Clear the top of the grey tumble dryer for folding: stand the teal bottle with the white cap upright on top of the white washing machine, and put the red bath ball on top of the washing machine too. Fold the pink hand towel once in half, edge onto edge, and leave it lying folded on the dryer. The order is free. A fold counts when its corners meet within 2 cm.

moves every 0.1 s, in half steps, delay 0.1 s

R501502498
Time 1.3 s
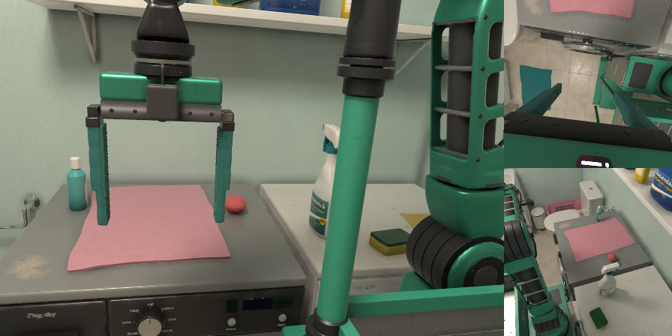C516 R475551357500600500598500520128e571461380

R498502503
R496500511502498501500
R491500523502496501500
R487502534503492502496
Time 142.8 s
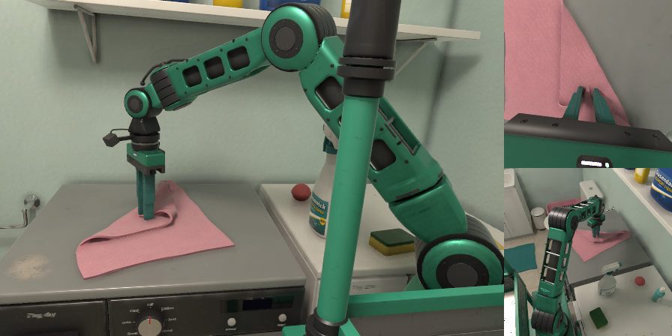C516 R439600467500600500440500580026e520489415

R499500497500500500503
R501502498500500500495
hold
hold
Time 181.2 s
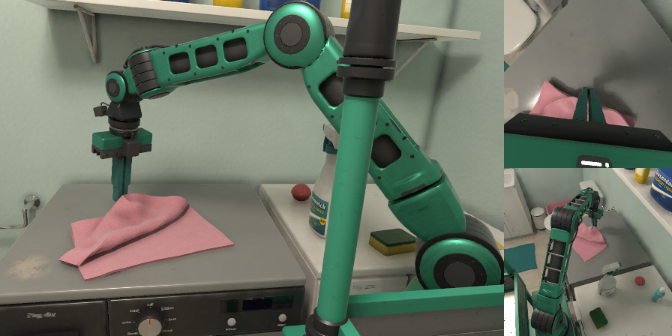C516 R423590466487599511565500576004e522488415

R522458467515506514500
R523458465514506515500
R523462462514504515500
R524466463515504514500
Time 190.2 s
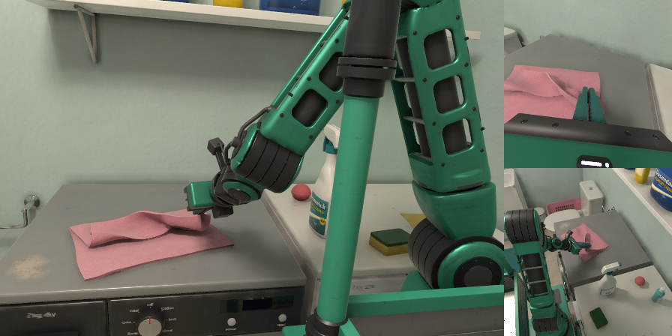C516 R473587451462555575589500545004e550467385

R517514494508506502500
R520516493510506503500
R520516493510506503500
R520516493510506503500
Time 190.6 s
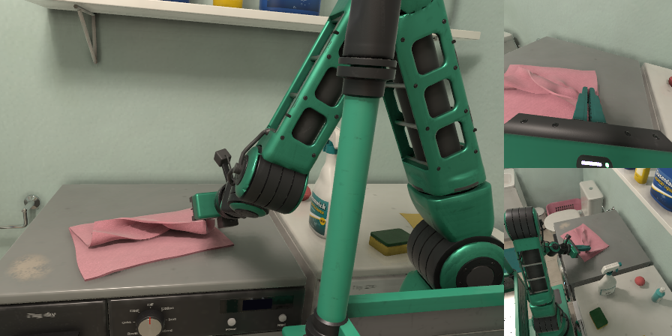C516 R477590451463549579591500542004e544470382

R520516491510506503500
R520516491510504503500
R519516492510504503500e453528477
R515512495508504502500e462526466
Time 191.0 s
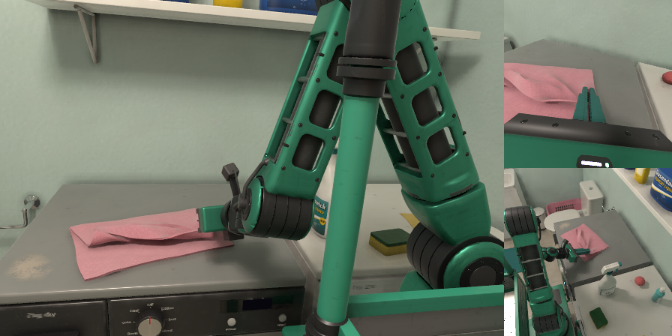C516 R481593450464543583592500540004e535474378

Re478516482
hold
hold
hold
hold
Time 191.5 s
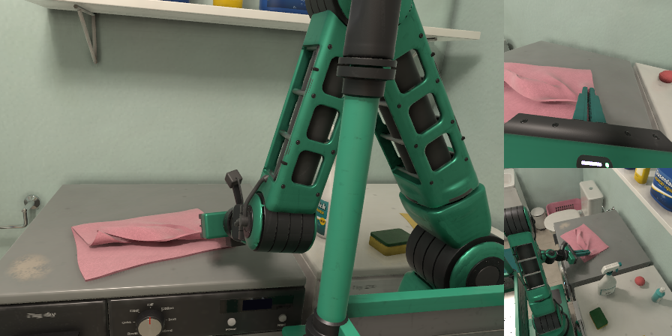C516 R482594449465541584592500538004e531477372

R501502498500500500514
R501502498500500500511
hold
hold
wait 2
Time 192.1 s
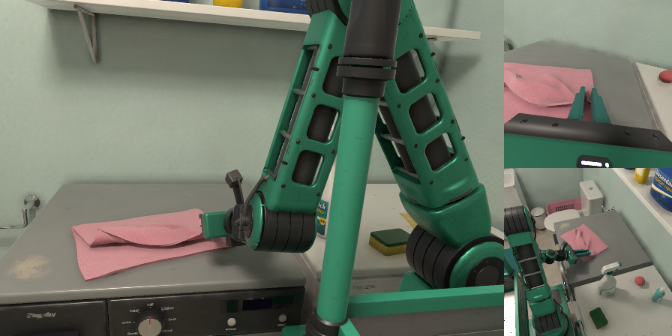C516 R483594450465541584592500538015e531477372

hold
R500502496
hold
hold
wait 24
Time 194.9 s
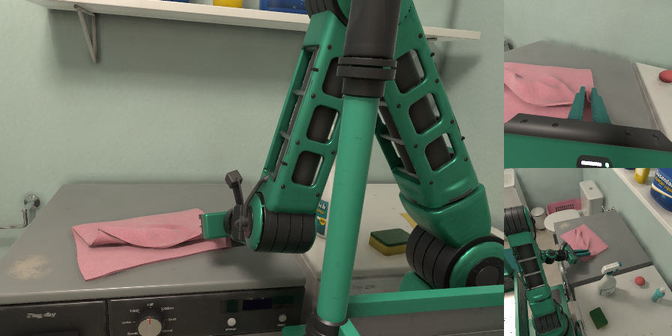C516 R483594449465541584592500538015e531477372

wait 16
R502500497498500499505
R503500495494500499500
R507500492490500497513
R509500489489500496500
R510500487489500496512
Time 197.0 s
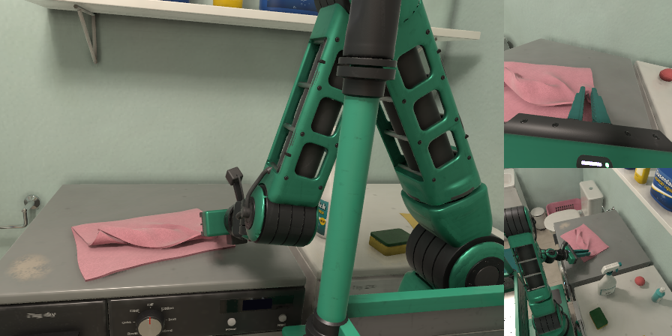C516 R483594449466544583592500538024e535475373

R510496487490500497500
R509494489492500498500
R504494493495500497500
R504492498495500497506
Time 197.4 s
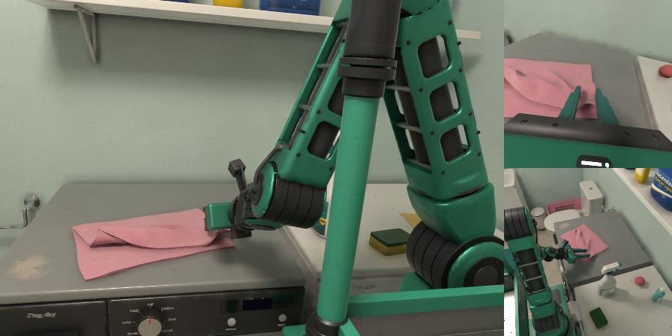C516 R485593447467551579592500538036e544470376

R504486498495498497500
R502480497494498499505
R500474496492498498500
R499468497490498497504
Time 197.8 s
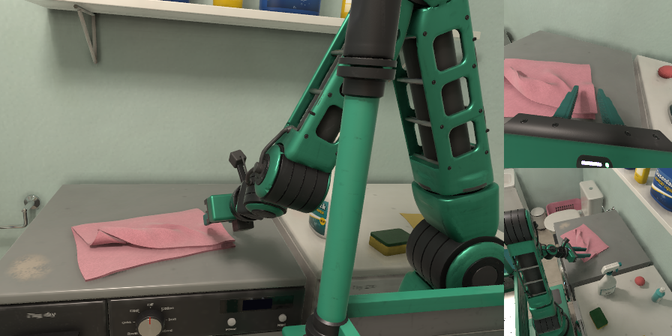C516 R486590447467554577592500539047e551467379

R497462498490496494500
R492462498490496494503
R490466501489498496500
R487472502490498497500
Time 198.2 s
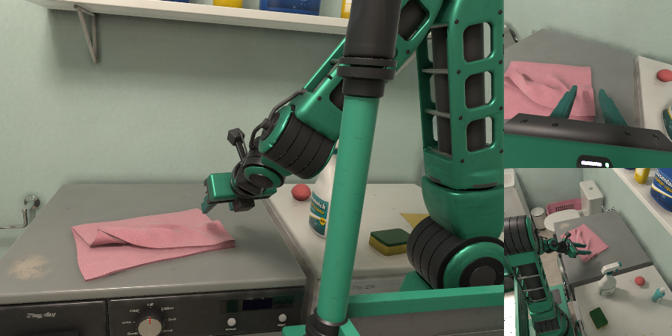C516 R485582447467561572591500541054e566462383

R489476503492498498500
R490482501495498497500
R493488500495498497500
R496492500497498498505
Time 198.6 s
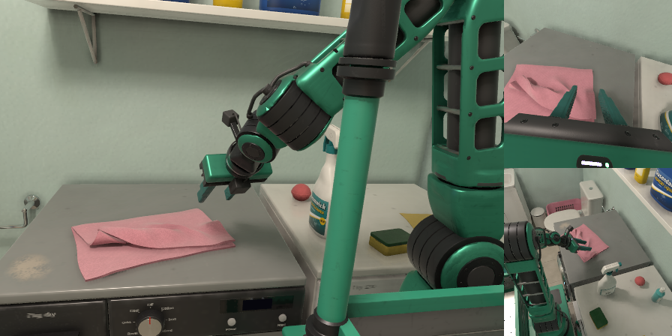C516 R482577448468566568591500542054e573461384

hold
hold
hold
hold
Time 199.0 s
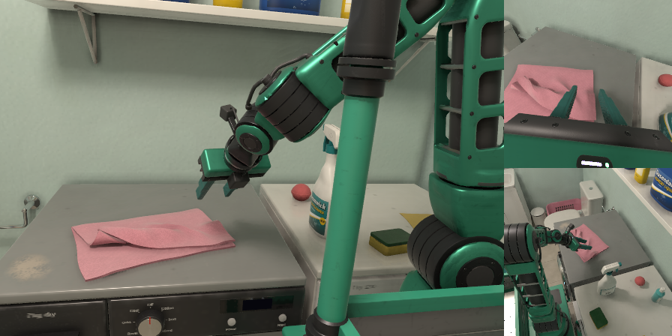C516 R482575448468567567590500543057e575461385

hold
R496500495499498497500
R493500496499496497500
R486500496498492492500
R481500496497488489503
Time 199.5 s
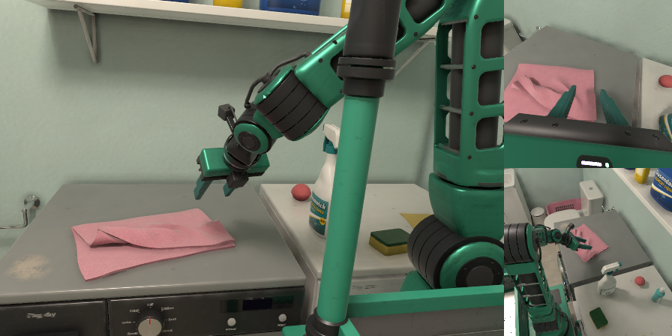C516 R481575448468568566590499544059e575461385

R474500496495484485500
R472500497494480483500
R467498497495478481495
R465498496495476481496
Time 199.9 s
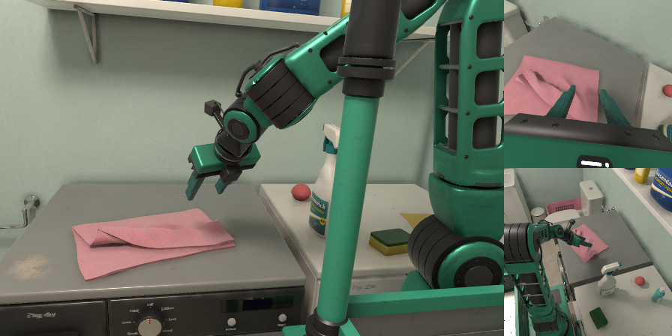C516 R476575448468573561584491554062e574461386

R466500494493476480500
R467502492493476480506
R466502494493476480500
R466502494494476478500
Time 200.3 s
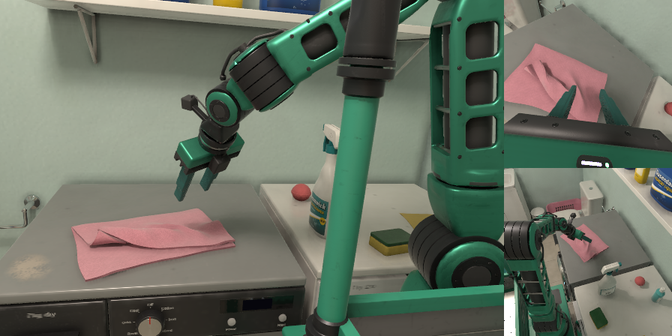C516 R469575447470580552571482568058e571461387

R467502492493476477500
R467504492493476480500
R467502492493476480500
R468502490493476480505
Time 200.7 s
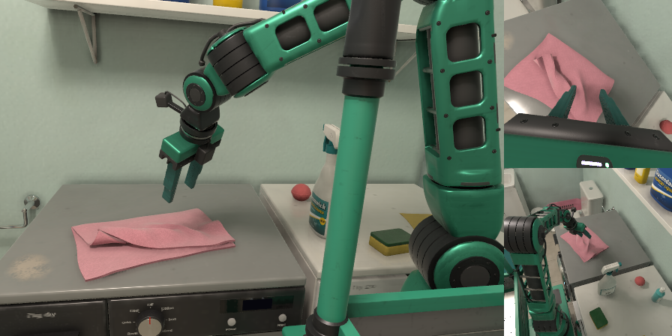C516 R462575446475586543555476580058e564463388

R469502489493478480500
R468502490493476480500
R469502489494474483497
R467504489493474484500
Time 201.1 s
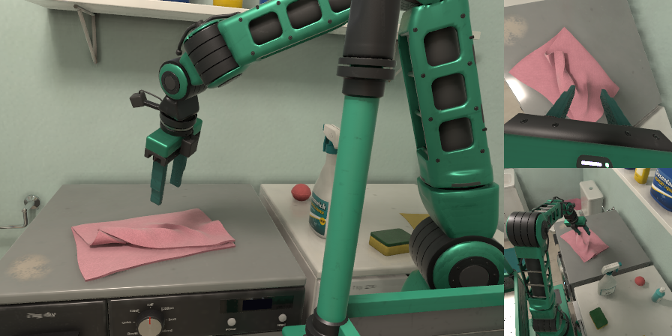C516 R455575445481592535536473589063e556465390

R468504488493472489500
R468506488492470490500
R469504486492470490500e459518518
R468506488492470490500
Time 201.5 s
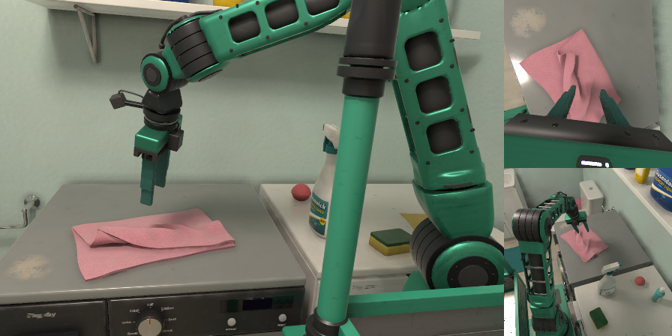C516 R449576443484595527514475596060e549468392

R468506488492470490500
R468510490492470490500
R468510488492472490505
R469508489492472490503
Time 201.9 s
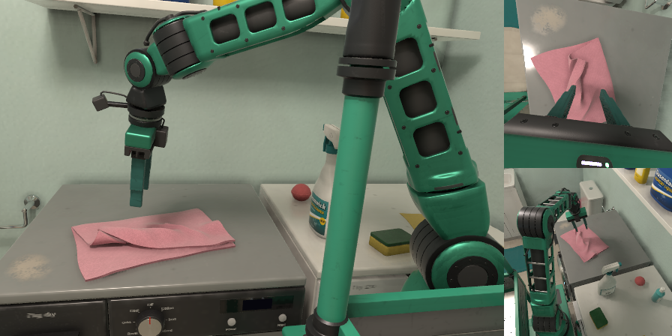C516 R442577440487597518491481598060e542471394

R470510487492470490500
R469512489492470490500
R469512489492470490500
R469512489492470490500
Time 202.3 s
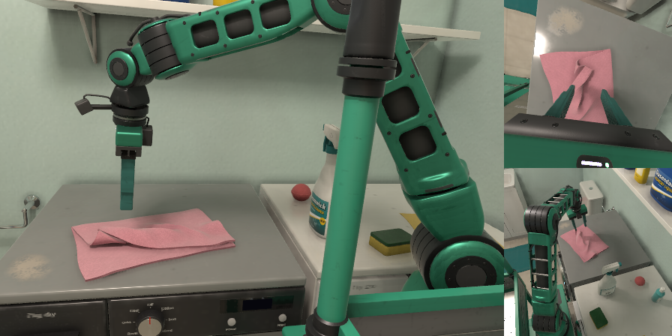C516 R435579438491599510469488594063e534475397

R469512489492472490500
R471514490492474493500
R478512489494478494500
R485510491496482495500
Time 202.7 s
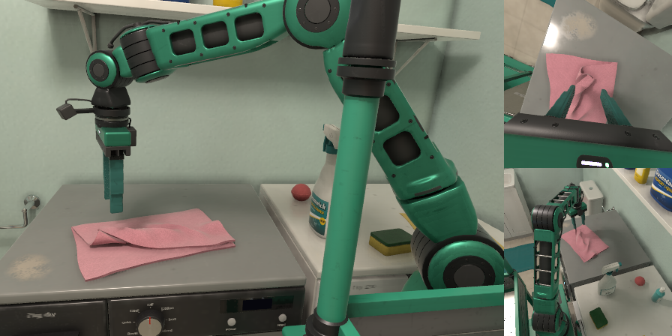C516 R429582437497600503449496586063e525481401

R490508494496488495500
R493504496497492498500
hold
R498502496
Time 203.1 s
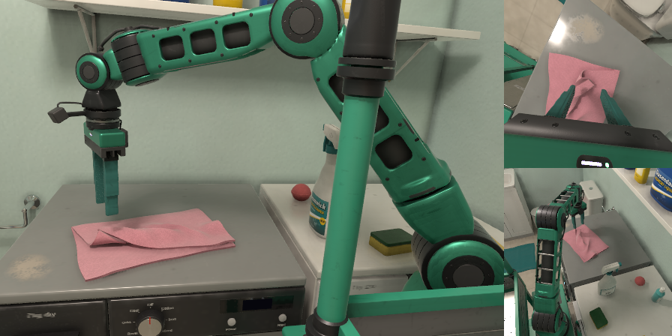C516 R426583436500600500441500581063e521485403

hold
hold
R500504496
R500508496500500500503
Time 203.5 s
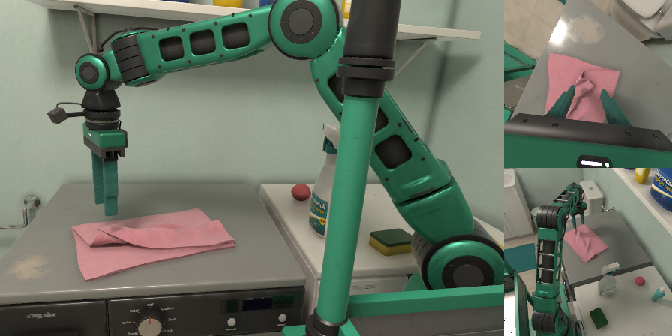C516 R426583436500600499441500580063e521485403

R501516494
R501522494500498500496
R502530492
R502534492501498498491
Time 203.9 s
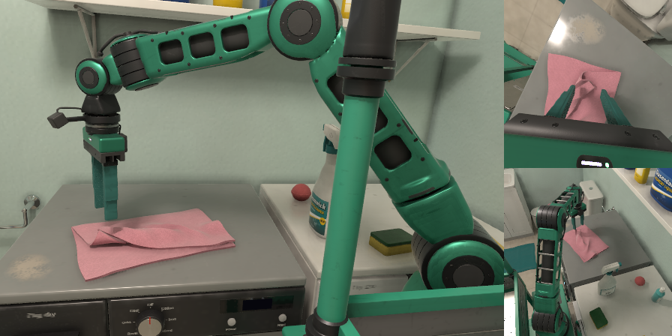C516 R426586435500600499440500580066e520485403

R501536494
R502536497
R501534498
R499526497
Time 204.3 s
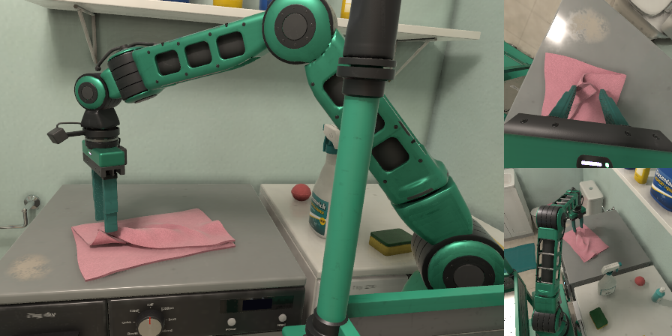C516 R426593434501600500439501580057e518487403

R499518497
R501512498
R502508497
hold
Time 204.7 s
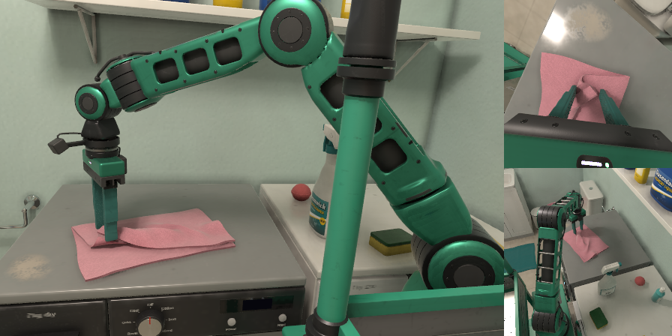C516 R426597434500600500439501580057e517488403

hold
R501500498502498501491
hold
R501500498500500500500
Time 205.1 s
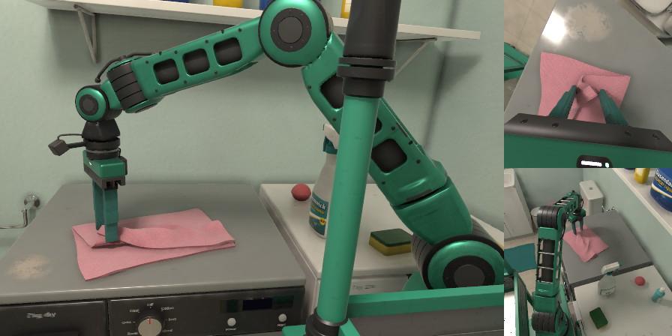C516 R426598434500600500439500579057e517488402

hold
R499502497
hold
R501502498500500500490
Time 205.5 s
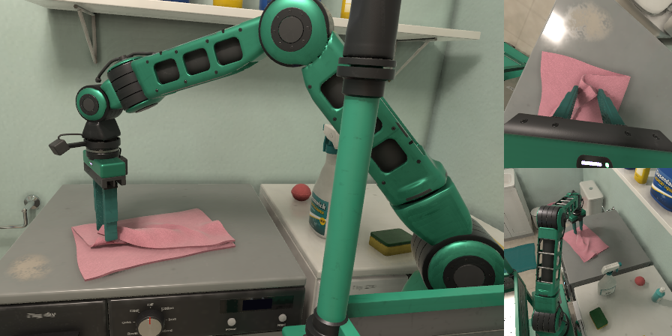C516 R426598434500600500439500579048e517488402

R501500498500500500490
R501502498500500500503
hold
R501502498500500500495
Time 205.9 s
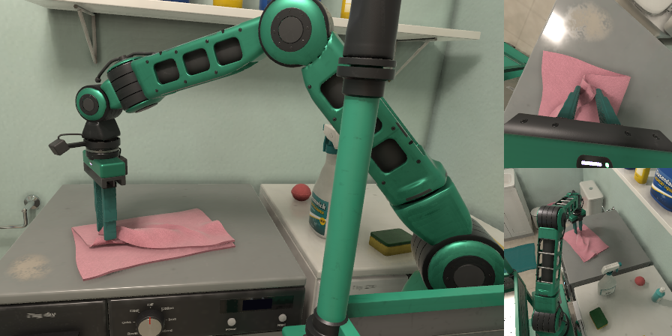C516 R426598434500600500439500579038e517488403

hold
hold
hold
hold
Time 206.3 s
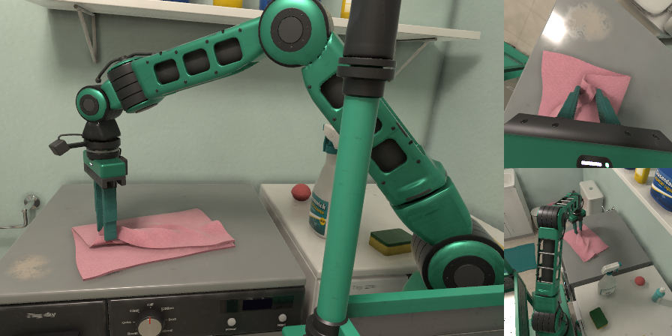C516 R426598434500600499439501579033e517488403

hold
R499500497502500501492
hold
R499502497500500500500
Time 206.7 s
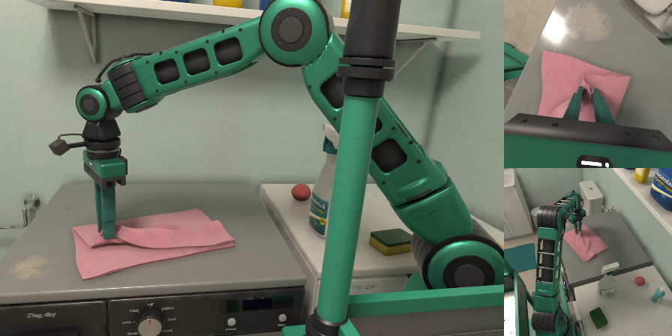C516 R426598434500600500439500579025e517488402

R501502498
hold
hold
R501502498500500500505
R501502498500500500490
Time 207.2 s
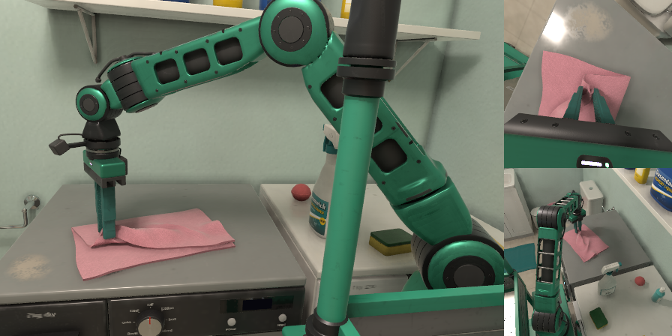C516 R426598434500600500439500579025e517488403

R501502498500500500490
R499502497500500500490
hold
hold
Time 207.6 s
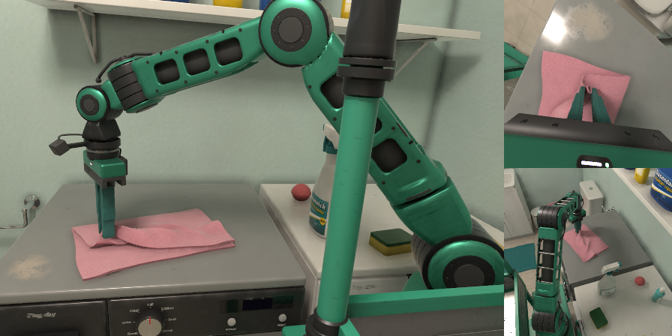C516 R426598434500600499439500579015e517488403

R501500498500500500503
R501500498500500500492
hold
hold
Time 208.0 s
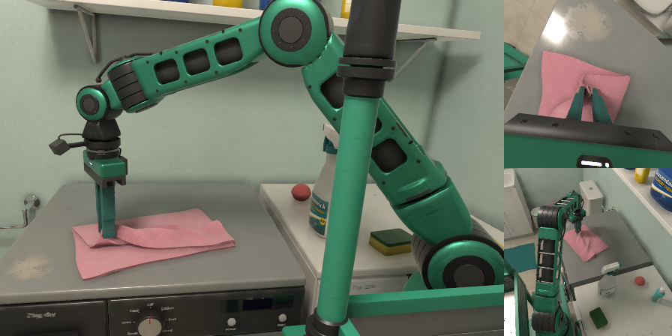C516 R426598434500600499439501579017e517488403

hold
R501502498502500501495
hold
hold
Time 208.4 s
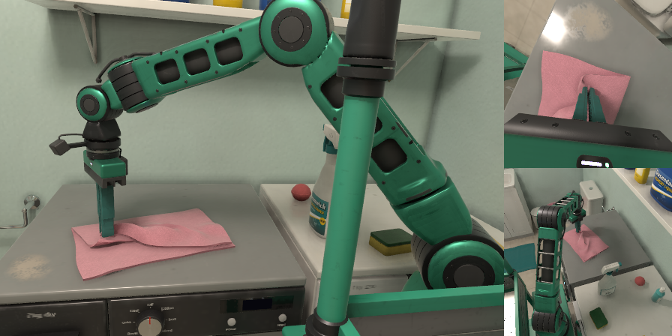C516 R426598434500600500439500579005e517488403

hold
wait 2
R500498496
R500494493
R500488488500498500500
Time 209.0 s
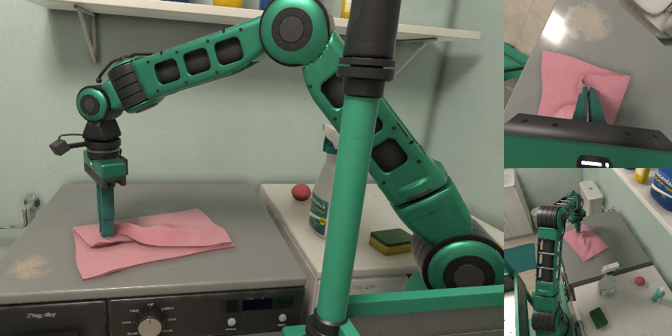C516 R426598434500600500439500579005e518488402

R501484487
R501482482500494500500
R503482479500492500500
R503480476500492500500
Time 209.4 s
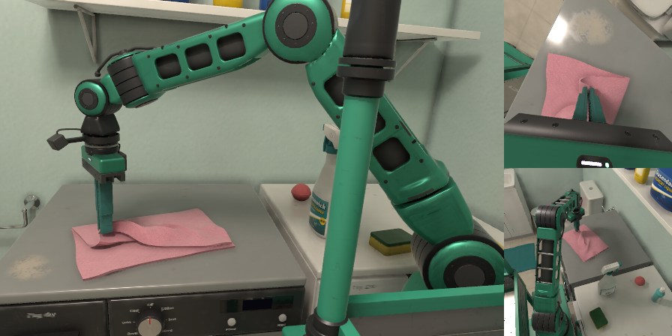C516 R426594432500600500437500578004e519486401

R503480476500490500500
R503486472500488500500
R502492469501488498500
R501498468501486498500
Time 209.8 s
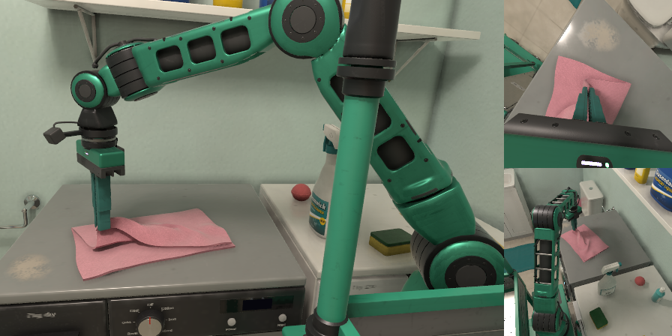C516 R427590427499600500432500573004e521484399

R501502468500486500500
R503504467500486500500
R504506470500488500500
R503506472500488500500
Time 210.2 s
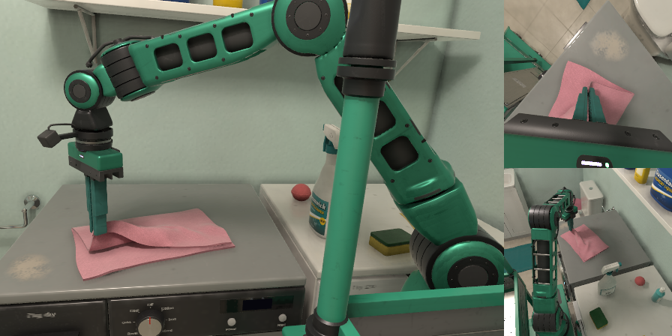C516 R427590421500600500425500567004e521483395

R503506476500490500500
R501504482500494500500
R502504489500496500500
R502504492
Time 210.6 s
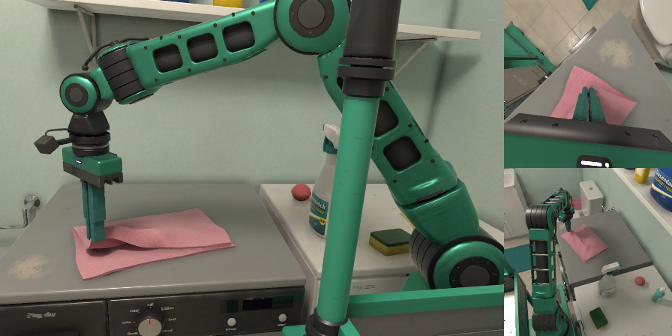C516 R428591416500600500421500562004e522483393

hold
hold
hold
R499500495498500499500
R498500492495498497500
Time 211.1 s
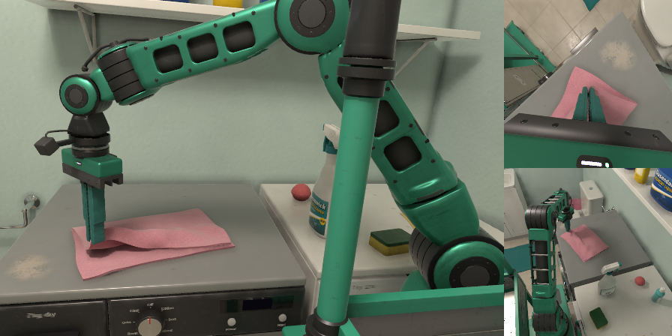C516 R428592415500600500421500561004e522483393

R497504489491498495500
R497504486488498493500
R498506485486498492500
R497506486485498491500
